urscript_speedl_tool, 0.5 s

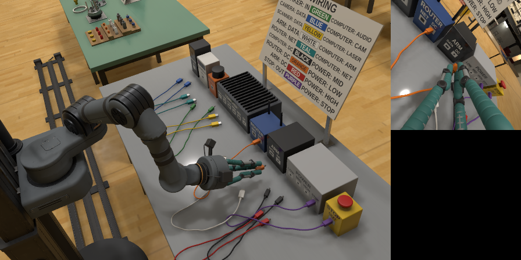R 86 883 767, 81 43 40, 38 -90 18, 16. Base. Camera 963, -8 67 74, 99 12 0

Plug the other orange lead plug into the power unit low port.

speedl(in_tool([-0.089, -0.027, 0.074, -0.01, -0.04, 0.02]), a=5)
rq_move(242)
set_base([0.000, 0.000, 0.000])
